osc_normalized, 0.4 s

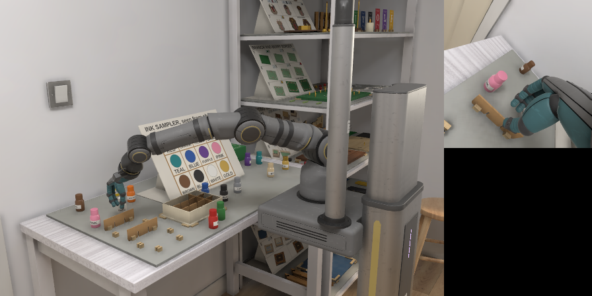R 514 440 78, 0 -1 -100, 100 -1 0, 20, tips 13 23 105, 18 55 105, 4 56 105. Base. Camera -504 1159 559, 62 -74 -25, -77 -64 -2

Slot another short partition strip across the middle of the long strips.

[-0.002, 0.004, -0.028, 0.000, 0.000, 0.000, 0.51, 0.000, 0.000, 0.000, 0.000, 0.000, 0.000, 0.000, 0.000, 0.000, 0.000, 0.000, 0.000]
